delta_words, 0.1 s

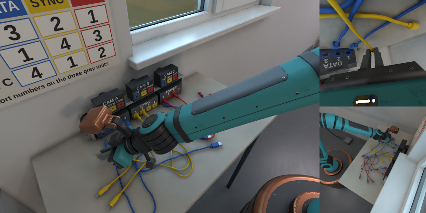R -190 464 303, -81 57 11, -13 0 -99, 11. Camera 506, -2 66 75, 100 3 0

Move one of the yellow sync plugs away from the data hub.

R left 6 down 18 near 14 ccw 3 tipright 2 close 11
